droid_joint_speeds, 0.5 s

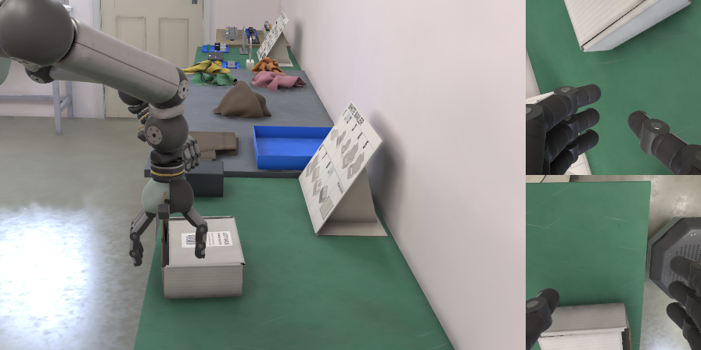R joints 99 47 -121 107 -65 -1 -36, 491 -274 185, 1 0 -100, -100 -5 -1, 95, tips 0 -57 145, 23 56 147, 0 56 147, -23 55 147. L joints -2 51 -15 123 -48 -38 70, 498 230 172, 57 -29 -77, -69 34 -64, 24, tips 0 22 145, 23 -20 146, 0 -20 147, -23 -20 147. Torso joints 837. Base. Camera 567 -1405 758, 8 93 -35, 100 -7 4

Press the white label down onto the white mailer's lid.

[0.00, 0.02, 0.00, 0.01, 0.00, 0.00, -0.01, 0.24, 0.000, 0.000, 0.000, 0.000, 0.000, 0.000, 0.000, 0.000, 0.000, 0.000, 0.000, 0.000, 0.00, 0.00, 0.00, 0.00, 0.00, 0.00, 0.00, 0.80, 0.000, 0.000, 0.000, 0.000, 0.000, 0.000, 0.000, 0.000, 0.000, 0.000, 0.000, 0.000, 0.000, 0.000, 0.000, 0.000]
